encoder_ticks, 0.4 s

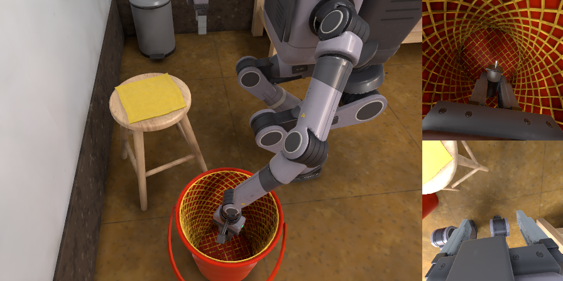R joints 104 43 -101 121 -82 84 -104, 363 -166 601, 0 0 -100, 0 -100 0, 94. L joints 35 49 -92 53 78 -31 -114, 346 468 164, 6 5 -100, 79 -62 2, 24. Torso joints 5. Camera 448 881 1169, -8 -64 -76, -99 12 0
3236,2536,896,3420,1120,2998,868,94,2451,2601,1001,2655,2935,1693,747,24,5

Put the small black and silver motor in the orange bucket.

3236,2536,896,3420,1119,2998,868,94,2402,2465,1066,2411,3059,1713,544,50,5
